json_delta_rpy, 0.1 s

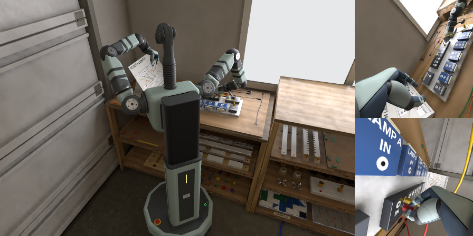R 385 -485 91, 68 -24 -70, 31 95 -3, 2, tips 12 30 104, 13 50 105, 5 38 53, -8 36 47. L 484 -40 378, -1 0 -100, -54 84 1, 13, tips 13 -21 104, 13 -57 105, 5 -37 62, -9 -34 55. Base. Camera -982 333 996, 77 -27 -58, -35 -93 -3

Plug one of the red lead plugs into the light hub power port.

{"right": {"position": {"x": 0.1, "y": 0.4, "z": -1.4}, "grip": 0.00}, "left": {"grip": 0.17}}
